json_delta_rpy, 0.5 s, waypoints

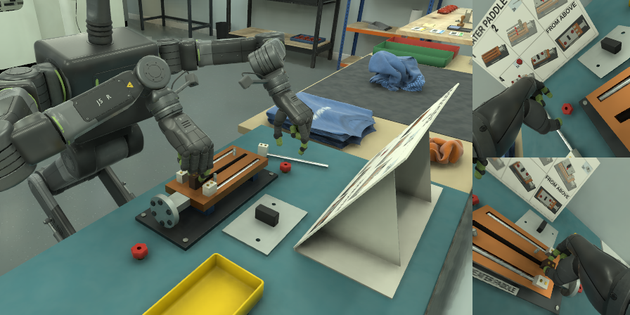R 498 -82 939, 0 0 -100, 100 5 0, 4, tips 16 33 123, 16 60 125, 7 44 65, -10 41 57, -21 40 52. L 560 191 924, 0 0 -100, -100 1 0, 33, tips 15 -14 124, 15 -79 125, 6 -44 73, -10 -40 65, -22 -39 58. Base. Camera 991 -547 1375, -55 67 -50, 76 65 2

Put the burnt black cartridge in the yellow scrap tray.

{"right": {"position": {"x": 11.8, "y": -21.4, "z": 73.6}, "grip": 0.00, "thumb": {"thumb_x": 4.0, "thumb_y": 32.8, "thumb_z": -16.1}, "index": {"index_x": 7.1, "index_y": -32.3, "index_z": -17.4}, "middle": {"middle_x": 0.0, "middle_y": 0.5, "middle_z": -1.6}, "ring": {"ring_x": 0.0, "ring_y": 1.0, "ring_z": -1.2}, "little": {"little_x": -0.2, "little_y": 1.6, "little_z": -1.1}}, "left": {"position": {"x": -16.6, "y": 4.5, "z": 57.2}, "rotation": {"roll": -0.1, "pitch": 0.0, "yaw": -12.0}, "thumb": {"thumb_x": 0.1, "thumb_y": 0.2, "thumb_z": 0.0}, "index": {"index_x": 0.0, "index_y": 0.1, "index_z": 0.0}, "middle": {"middle_x": 0.0, "middle_y": 0.2, "middle_z": 0.7}, "ring": {"ring_x": -0.1, "ring_y": -0.1, "ring_z": 0.7}, "little": {"little_x": -0.2, "little_y": -0.1, "little_z": 1.5}}}
